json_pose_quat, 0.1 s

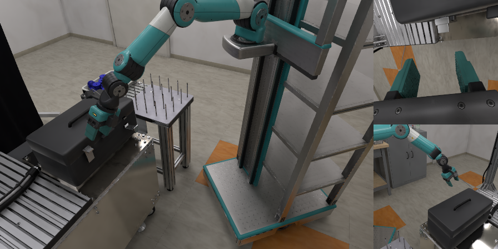R 884 95 239, 49 6 -87, -64 -66 -40, 56. Camera 783 813 801, -23 -74 -63, -95 30 -1
{"arm": {"position": [0.884, 0.095, 0.239], "rotation": [0.131, -0.883, 0.394, -0.218], "gripper": 0.056}}

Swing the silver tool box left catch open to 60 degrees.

{"arm": {"position": [0.884, 0.095, 0.222]}}
